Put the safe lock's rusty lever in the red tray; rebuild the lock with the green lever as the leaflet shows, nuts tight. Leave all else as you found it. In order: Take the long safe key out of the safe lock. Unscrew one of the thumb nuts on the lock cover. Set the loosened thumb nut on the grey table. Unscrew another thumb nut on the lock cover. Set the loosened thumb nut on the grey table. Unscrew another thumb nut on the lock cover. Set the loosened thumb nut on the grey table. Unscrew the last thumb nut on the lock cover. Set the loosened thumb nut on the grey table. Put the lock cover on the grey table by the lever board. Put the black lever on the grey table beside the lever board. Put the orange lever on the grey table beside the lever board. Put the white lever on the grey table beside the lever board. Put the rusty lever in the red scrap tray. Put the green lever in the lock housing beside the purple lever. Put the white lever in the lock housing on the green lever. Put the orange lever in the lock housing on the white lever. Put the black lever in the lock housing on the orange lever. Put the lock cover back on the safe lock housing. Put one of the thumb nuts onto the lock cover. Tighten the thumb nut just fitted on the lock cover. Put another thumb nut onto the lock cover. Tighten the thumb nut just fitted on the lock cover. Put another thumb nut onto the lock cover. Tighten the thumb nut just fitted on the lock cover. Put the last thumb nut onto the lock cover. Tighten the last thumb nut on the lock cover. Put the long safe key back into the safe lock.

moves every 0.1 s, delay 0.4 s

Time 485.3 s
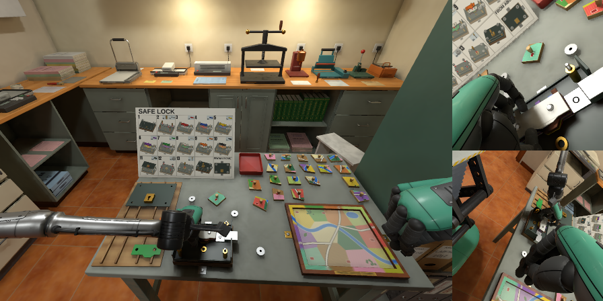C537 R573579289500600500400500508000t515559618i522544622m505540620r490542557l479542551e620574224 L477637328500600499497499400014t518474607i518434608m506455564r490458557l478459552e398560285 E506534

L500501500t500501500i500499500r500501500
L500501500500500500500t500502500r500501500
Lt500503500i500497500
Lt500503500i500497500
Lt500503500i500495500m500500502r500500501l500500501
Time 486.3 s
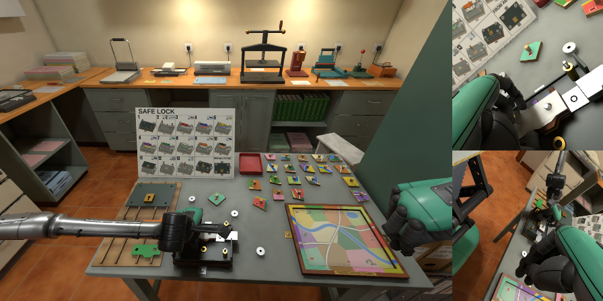C537 R573579289500600500400500508000t515559618i522544622m505540620r490542557l479542551e620574224 L477639328500600499497499400021t517478607i517429608m506456565r491459558l478459553e398561285 E506534

Ll500500502
Lm500500501r500500502
Lr500500502l500500501
hold
L500499500r499500502
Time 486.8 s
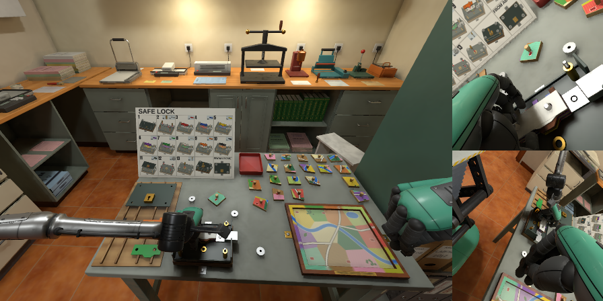C537 R573579289500600500400500508000t515559618i522544622m505540620r490542557l479542551e620574224 L477639328500600500497500400022t516479607i517428608m506456574r491460564l479461559e398561285 E506534

L500497500
L501495500r500500501
L503495500
L506496499
L510498499e508499507
L511500499
L508501500
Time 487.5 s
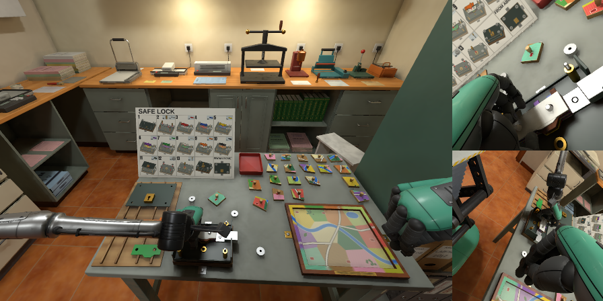C537 R573579289500600500400500508000t515559618i522544622m505540620r490542557l479542551e620574224 L478637328500600499497499400022t516479607i517428608m506456574r490460566l479461559e398560285 E506534

L503503500
L501503500
L500503499
hold
hold
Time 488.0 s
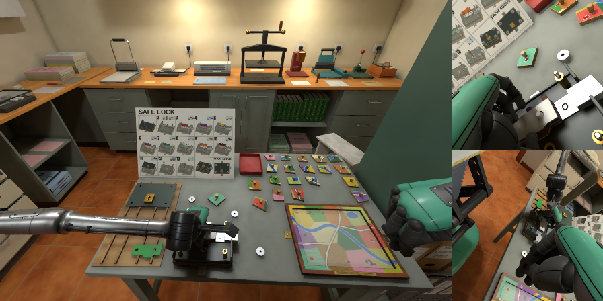C537 R573580289500600500400500508000t515559618i522544622m505540620r490542557l479542551e620574224 L482637328500600500497499400022t516479607i517428608m506456574r490460566l479461559e401561288 E506534

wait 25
Lt500497500i500503500
Lt501495500i501505500
Li501505500
Lt500498500i500505500
L500500501t500502499i500501500
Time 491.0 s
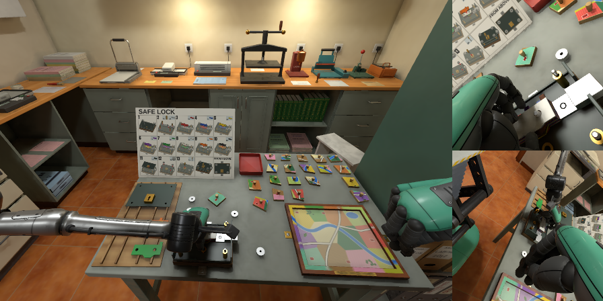C537 R573579289500600500400500508000t515559618i522544622m505540620r490542557l479542551e620574224 L482638328500600500497499400021t516478607i517429608m506456574r490460566l479461559e402562288 E506534

Lt500499499i500503499m500500499r500500499l500500499
Lt500497498i501503498m500500497r500500497l500500497
Ll501500497
Lt500496498i501505498m500500497r500500497
Lm500500497r500500497l501499498
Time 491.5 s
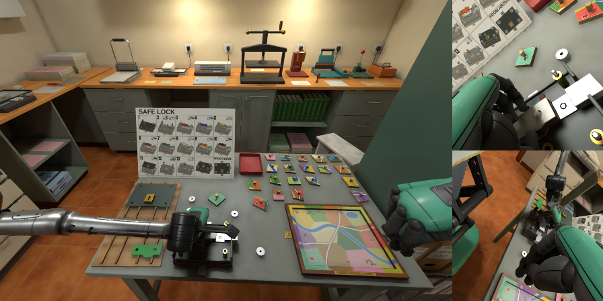C537 R573579289500600500400500508000t515559618i522544622m505540620r490542557l479542551e620574224 L482638328500600500497499400017t517477607i517433608m506456574r490460566l479461559e402562288 E506534

Lm500500497r500500497l500500498
Lm500500497r500500497l500500498
Lm500500497r500499497l500500498
hold
Lm500499498l500499499
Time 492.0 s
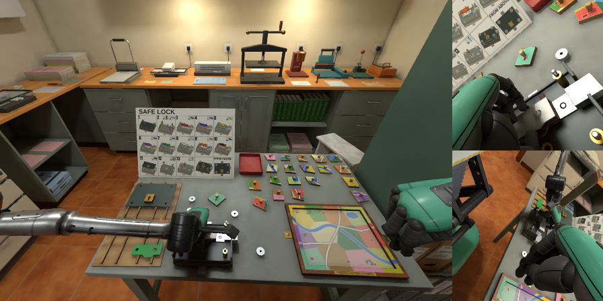C537 R573579289500600500400500508000t515559618i522544622m505540620r490542557l479542551e620574224 L482638328500600499497499400017t517476607i517433608m506456569r490460561l479460555e402562288 E506534

L500499501r499499499l500499499
L500498500
L500497500
L500496500
L500496500
L500496500
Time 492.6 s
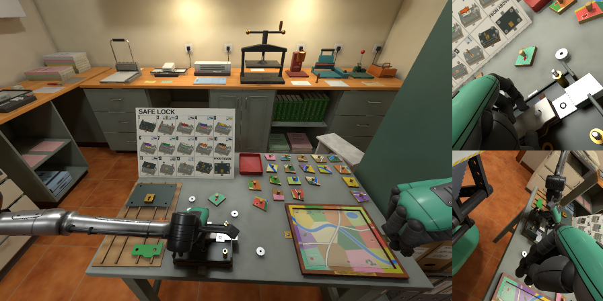C537 R573579289500600500400500508000t515559618i522544622m505540620r490542557l479542551e620574224 L482638328500600499497499400017t517476607i517433608m506455565r490459558l479459553e402561288 E506534

hold
hold
hold
hold
hold
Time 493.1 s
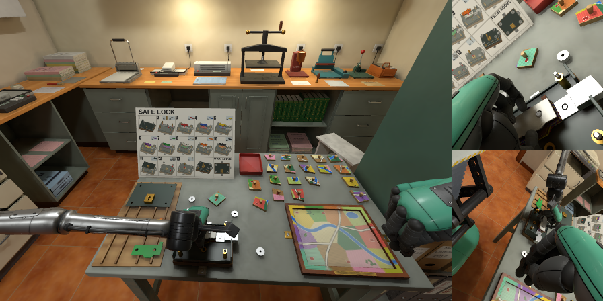C537 R573579289500600500400500508000t515559618i522544622m505540620r490542557l479542551e620574224 L482636328500600500497500400017t517476607i517432608m506455565r490458558l478459553e401561288 E506534

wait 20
L500499500
L500497500
L501495501
L501495501
L500495500
L500495500
L500495500
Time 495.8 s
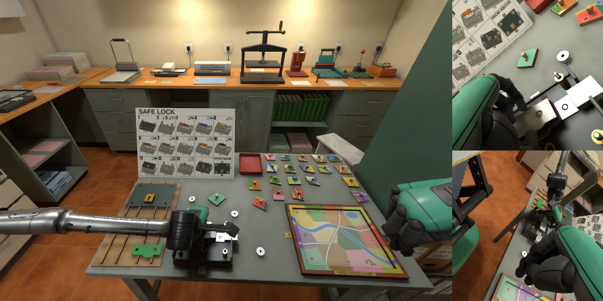C537 R573579289500600500400500508000t515559618i522544622m505540620r490542557l479542551e620574224 L482636328500600500497499400017t517476607i517432608m506455565r490458558l478459553e401561288 E506534

hold
hold
hold
hold
hold
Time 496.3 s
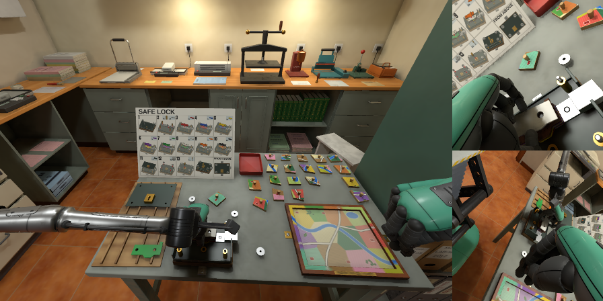C537 R573579289500600500400500508000t515559618i522544622m505540620r490542557l479542551e620574224 L482634328500600500497500400017t517476607i517432608m506455565r490458558l478459553e401560288 E506534

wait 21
L500493500
L499487500
L495486499
L489490498500500499500
L477494497
L466497496500499498500
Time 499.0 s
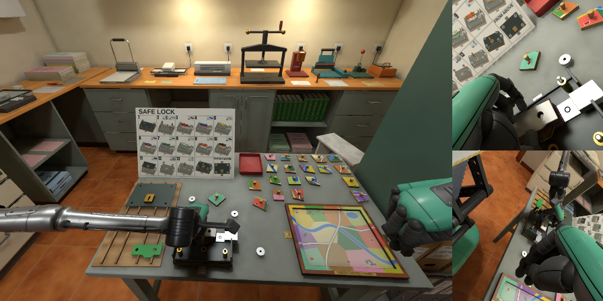C537 R573579289500600500400500508000t515559618i522544622m505540620r490542557l479542551e620574224 L482632328500600500497500400017t517476607i517432608m506455565r490458558l478459553e400559287 E506534

L458499495500499497500e468484468
L454499495
L453498495499499498500
L453499495499499497500
L452499496500499497500
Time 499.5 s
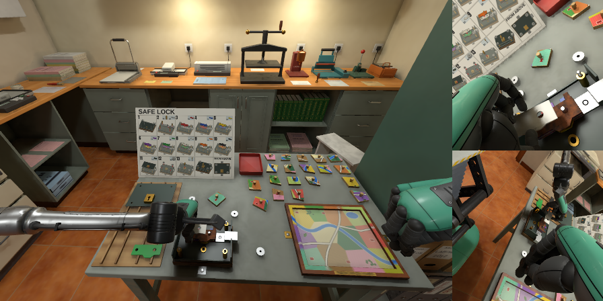C537 R573580289500600500400500508000t515559618i522544622m505540620r490542557l479542551e620574224 L471628326502600500498500400017t517476607i517432608m506455565r490458558l478459553e388554277 E506534

L452498496500499498500
L452498496500499498500
L453500496500499498500t500497500i500503500r500499499
L456502495500499498500i500502500
L460504495500499498500t501497501i500503501m500501509r500502508l500502507
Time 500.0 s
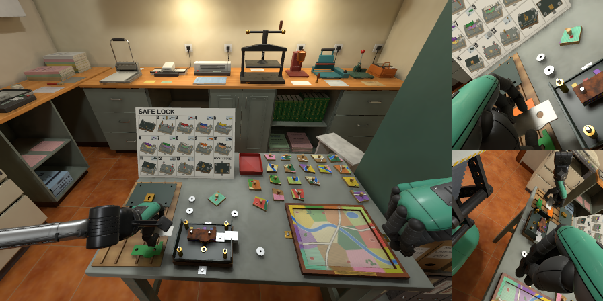C537 R573579289500600500400500508000t515559618i522544622m505540620r490542557l479542551e620574224 L446628324507600500499500400016t517475606i518433608m506455565r490458558l478459553e376545254 E506534

L467513496t500496501i500503501r500502509
L475521496t500496500i500503501
L480523496t500496500i500504500
L483521496t500496500i500505500m500500501
L488516497i500505500
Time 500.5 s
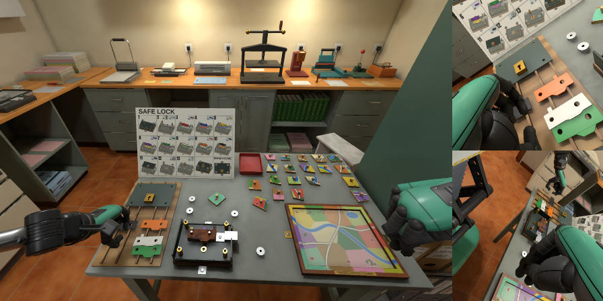C537 R573579289500600500400500508000t515559618i522544622m505540620r490542557l479542551e620574224 L423629321510599500501500400007t517470606i518440607m506456570r490460562l478461556e373538239 E506534

L494512497t500497500i500505500
L498510498t500497500i500504500
L500509500t500497500
L500509500t500497500i500501500
L500509500t500496500
